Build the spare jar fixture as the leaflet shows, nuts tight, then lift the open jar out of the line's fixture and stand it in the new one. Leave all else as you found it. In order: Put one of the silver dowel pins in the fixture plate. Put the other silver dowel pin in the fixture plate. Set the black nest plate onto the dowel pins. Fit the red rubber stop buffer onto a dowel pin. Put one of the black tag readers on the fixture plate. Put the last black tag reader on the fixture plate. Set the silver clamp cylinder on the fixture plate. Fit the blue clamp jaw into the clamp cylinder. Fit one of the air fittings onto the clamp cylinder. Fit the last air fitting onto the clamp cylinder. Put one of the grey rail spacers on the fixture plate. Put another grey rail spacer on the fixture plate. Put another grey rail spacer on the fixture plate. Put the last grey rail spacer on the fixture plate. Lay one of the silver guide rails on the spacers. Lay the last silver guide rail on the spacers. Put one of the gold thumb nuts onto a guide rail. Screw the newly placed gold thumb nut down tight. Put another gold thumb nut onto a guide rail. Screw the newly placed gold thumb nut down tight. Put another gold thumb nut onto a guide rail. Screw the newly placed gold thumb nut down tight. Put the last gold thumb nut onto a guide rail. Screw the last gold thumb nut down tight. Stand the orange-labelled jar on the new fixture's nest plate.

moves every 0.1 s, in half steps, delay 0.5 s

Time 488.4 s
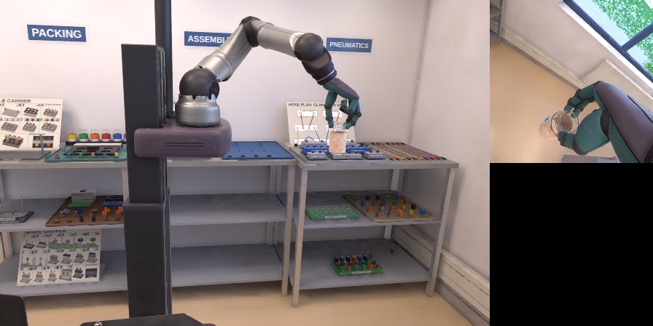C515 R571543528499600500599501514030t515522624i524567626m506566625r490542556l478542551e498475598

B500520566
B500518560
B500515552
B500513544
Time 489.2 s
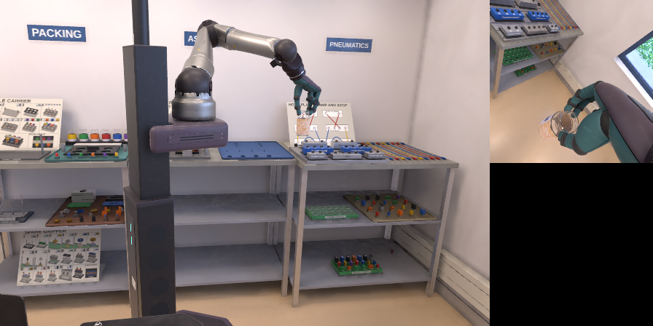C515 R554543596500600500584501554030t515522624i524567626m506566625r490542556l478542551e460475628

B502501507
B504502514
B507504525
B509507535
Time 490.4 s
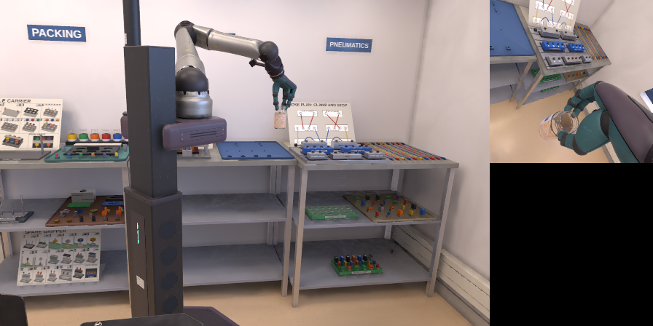C515 R535543634500600500566500575030t515522624i524567626m506566625r490542556l478542551e437475640

B519515581
B519514579
B519514577
B518513573
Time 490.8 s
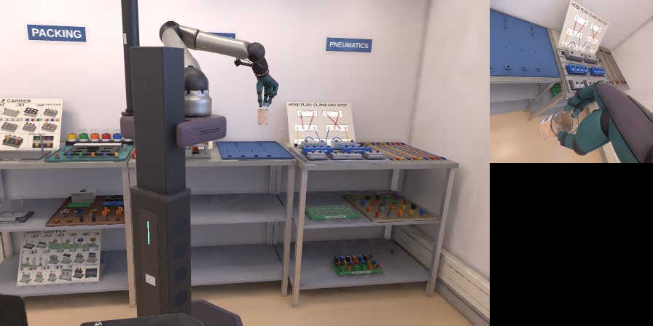C515 R517543662500600500549501587030t515522624i524567626m506566625r490542556l478542551e418475646

B517512568
B515511562
B513510555
B511508547
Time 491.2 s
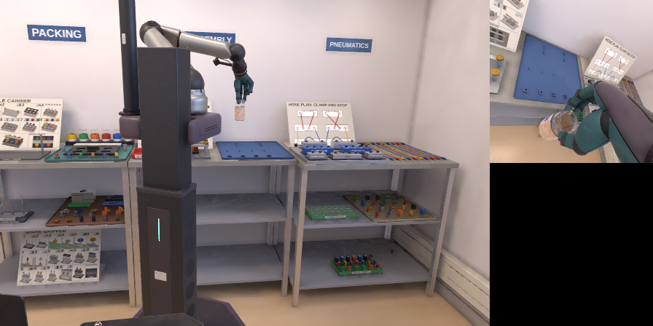C515 R489543686500600499526501597030t515522624i524567626m506566625r490542556l478542551e398475647

B510506538
B508505528
B505503518
B502501508
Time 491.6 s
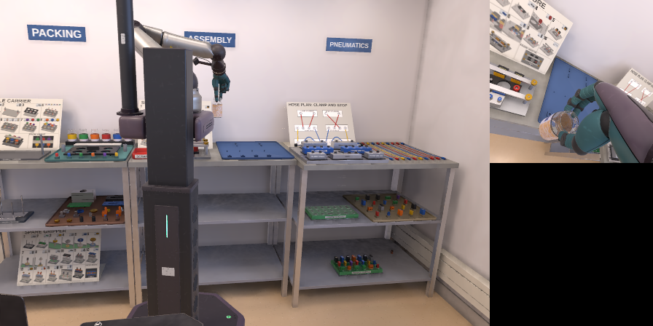C515 R463543701500600499506501600030t515522624i524567626m506566625r490542556l478542551e382475645

hold
hold
hold
Rt501518496i499490498
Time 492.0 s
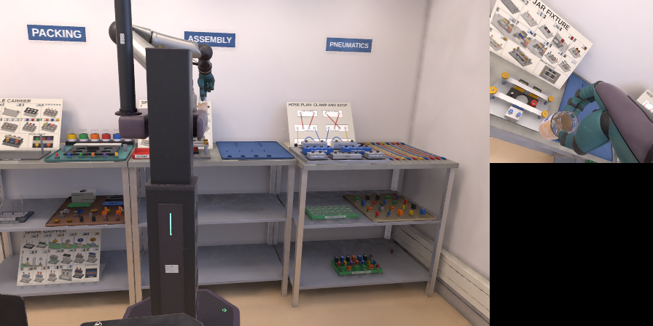C515 R448543706500600499496501600030t515522624i524567626m506566625r490542556l478542551e375475643

hold
hold
R496506504
R489516515500498500500
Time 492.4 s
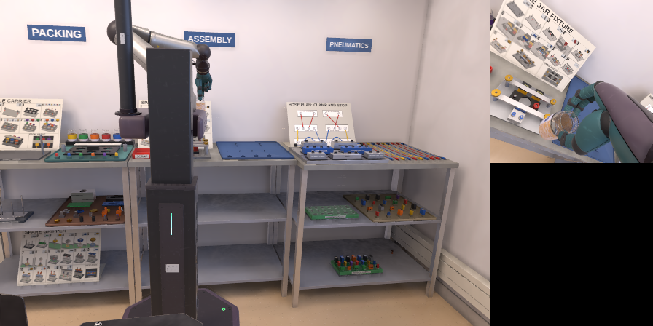C515 R448542706500600500495500600030t515522624i524567626m506566625r490542556l478542551e375475642

R472536533500496500500
R459554552500494500500
R444574569500494502500e483550523
R434590583500492502500e481562529
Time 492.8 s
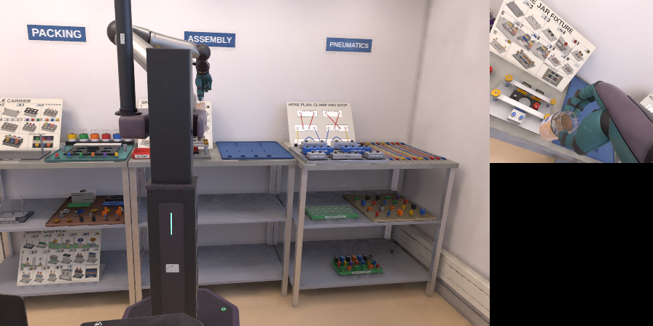C515 R447543707500600500495500600030t515522624i525567626m506566625r490542556l478542551e375475642

R430604587500492502500e482572535
R430614585500492502500e484576535
R443616567500492502500e488576535
R457610550
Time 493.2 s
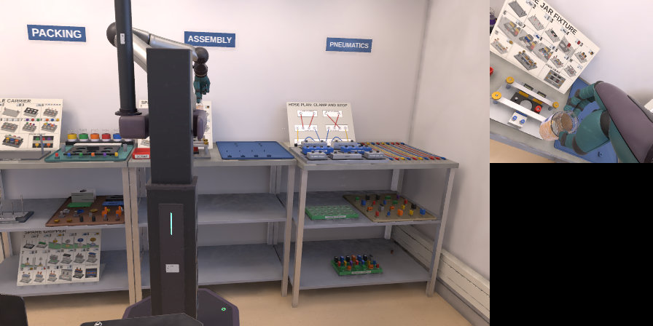C515 R443549712500600499493501600030t515522624i525567626m506567625r490542556l478542551e373479645

R477590529502494500500
R489564513
R498538504
Rt503518496i498490497
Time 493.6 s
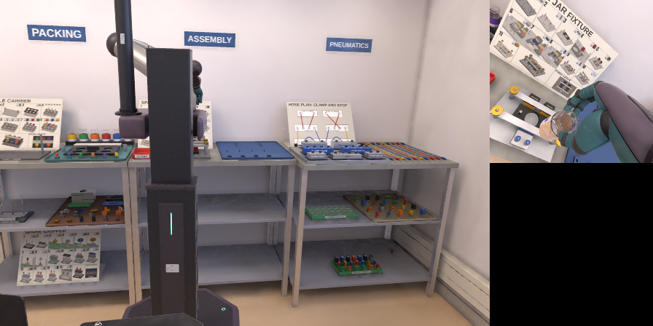C515 R431565726500600498488502599030t515522624i525567626m506567625r490542556l478542551e371491650

hold
hold
hold
R502502498
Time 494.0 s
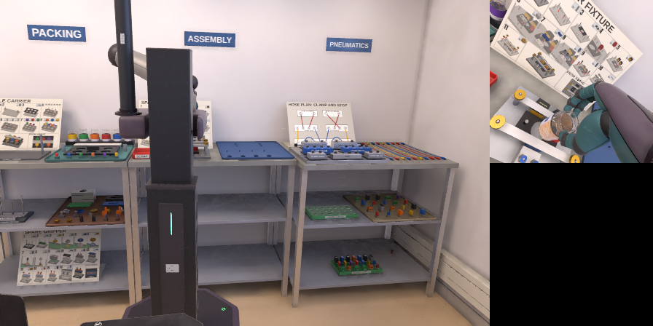C515 R427579732500600499485501599030t515522624i525567626m506567625r490542556l478542551e370498654

R500506500
R500514500
R502524500498500502500
R502532498
